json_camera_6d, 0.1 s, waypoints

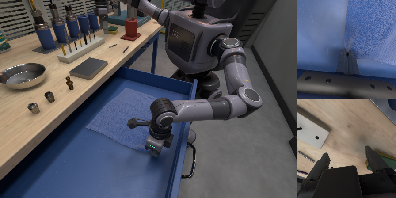R -290 -456 946, -6 75 66, -43 -62 66, 94. L 23 193 529, -8 75 65, 40 -58 71, 4. Camera 1260, 6 -75 -66
{"right": {"position": [-0.290, -0.456, 0.946], "rotation": [-0.901, 0.240, -0.361, -0.429, -0.616, 0.661], "gripper": 0.094}, "left": {"position": [0.023, 0.193, 0.529], "rotation": [-0.915, -0.314, 0.253, 0.396, -0.577, 0.715], "gripper": 0.004}}

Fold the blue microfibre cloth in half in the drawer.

{"right": {"position": [-0.290, -0.456, 0.946], "rotation": [-0.901, 0.240, -0.361, -0.429, -0.616, 0.661], "gripper": 0.094}, "left": {"position": [0.035, 0.149, 0.520], "rotation": [-0.911, -0.313, 0.269, 0.407, -0.574, 0.711], "gripper": 0.000}}
